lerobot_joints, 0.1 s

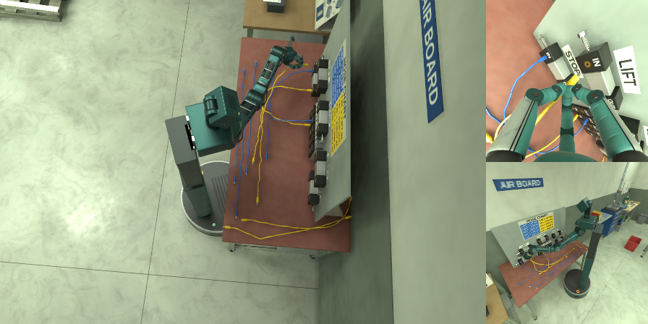R joints -46 54 59 -4 -72 109, 620 412 247, 71 -22 -67, 6 -93 37, 0, tips 0 -9 154, 2 1 151, -8 5 154. Torso joints 718. Base. Camera -69 -609 2122, 11 28 -95, 96 -28 3
{"j1.pos": -46.2, "j2.pos": 53.5, "j3.pos": 59.4, "j4.pos": -4.2, "j5.pos": -71.9, "j6.pos": 108.5, "grip.pos": 0, "thumb_x.pos": 0.0, "thumb_y.pos": -9.1, "thumb_z.pos": 153.6, "index_x.pos": 1.9, "index_y.pos": 1.1, "index_z.pos": 150.7, "middle_x.pos": -8.0, "middle_y.pos": 4.6, "middle_z.pos": 154.1, "t1.pos": 718.5, "forward.pos": 0.0, "left.pos": 0.0, "turn_left.pos": 0.0}

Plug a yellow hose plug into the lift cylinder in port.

{"j1.pos": -45.4, "j2.pos": 56.1, "j3.pos": 54.1, "j4.pos": -5.6, "j5.pos": -68.9, "j6.pos": 110.2, "grip.pos": 1, "thumb_x.pos": 0.0, "thumb_y.pos": 4.9, "thumb_z.pos": 146.1, "index_x.pos": -8.1, "index_y.pos": -4.4, "index_z.pos": 143.7, "middle_x.pos": 9.0, "middle_y.pos": -4.9, "middle_z.pos": 143.1, "t1.pos": 718.4, "forward.pos": 0.0, "left.pos": 0.0, "turn_left.pos": 0.0}
